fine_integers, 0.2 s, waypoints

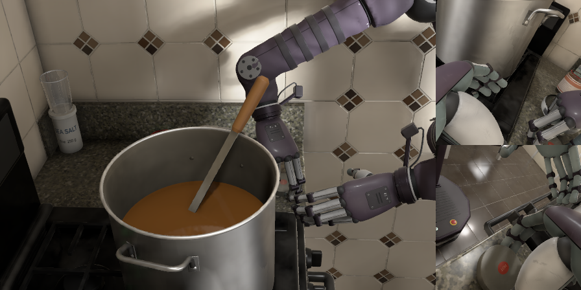R 565 -250 929, 0 0 -100, -42 91 0, 61, tips 15 3 140, 24 79 140, 6 79 140, -9 32 67, -22 32 60. L 490 -142 1007, 56 -66 -50, -77 -64 0, 114, tips 15 32 133, 21 -117 137, 4 -117 137, -13 -118 132, -28 -115 116. Camera 581 674 1668, 11 -82 -57, -99 -10 -5
56493,-24989,92886,6801,-30660,41,6052,1528,346,13962,2381,7908,14041,630,7888,14043,-877,3224,6684,-2195,3196,6009,48959,-14157,100669,21812,-10218,12598,11420,1500,3168,13347,2113,-11651,13672,400,-11657,13651,-1251,-11754,13192,-2843,-11502,11573

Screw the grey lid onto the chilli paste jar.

56491,-25019,96061,6806,-30664,54,4552,1596,1755,13921,2267,7010,13939,628,6985,13849,-878,3327,6286,-2196,3197,5805,51887,-16270,100375,21812,-10219,12600,11420,1502,3196,13334,2105,-11688,13701,400,-11616,13640,-1260,-11755,13115,-2834,-11765,11384
